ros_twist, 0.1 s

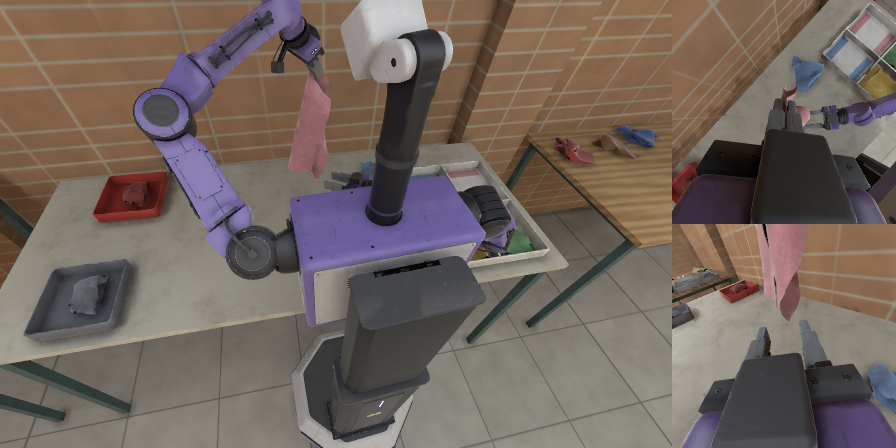R 468 -2 963, 66 74 -14, 74 -67 0, 44. L 549 28 1295, 40 -43 -81, -84 -52 -14, 6. Base. Camera -306 190 1667, 63 -17 -76, -23 -97 3

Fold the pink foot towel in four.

right_twist: {linear: {x: 0.000, y: 0.000, z: 0.000}, angular: {x: 0.00, y: 0.00, z: 0.00}}
right_gripper: {position: 0.044}
left_twist: {linear: {x: 0.000, y: 0.000, z: 0.000}, angular: {x: 0.00, y: 0.00, z: 0.00}}
left_gripper: {position: 0.002}
cmd_vel: {linear: {x: 0.000, y: 0.000}, angular: {z: 0.00}}
